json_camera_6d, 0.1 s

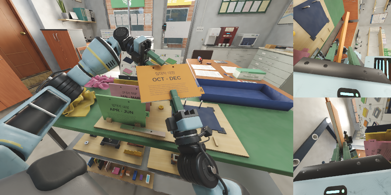R 89 -10 332, -17 -89 41, -11 43 89, 8. L 51 -119 377, 73 64 -23, 10 -44 -89, 36. Base. Head 32 35. Camera 377, 0 -82 -57
{"right": {"position": [0.089, -0.010, 0.332], "rotation": [0.979, -0.109, 0.170, -0.107, 0.433, 0.895], "gripper": 0.008}, "left": {"position": [0.051, -0.119, 0.377], "rotation": [0.676, -0.627, 0.388, 0.104, -0.440, -0.892], "gripper": 0.036}, "base": [0.000, 0.000, 0.000], "head": [0.555, 0.611]}

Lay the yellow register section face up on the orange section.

{"right": {"position": [0.094, -0.009, 0.334], "rotation": [0.982, -0.097, 0.162, -0.100, 0.456, 0.884], "gripper": 0.000}, "left": {"position": [0.025, -0.140, 0.386], "rotation": [0.681, -0.630, 0.373, 0.100, -0.424, -0.900], "gripper": 0.036}, "base": [0.000, 0.000, 0.000], "head": [0.555, 0.611]}
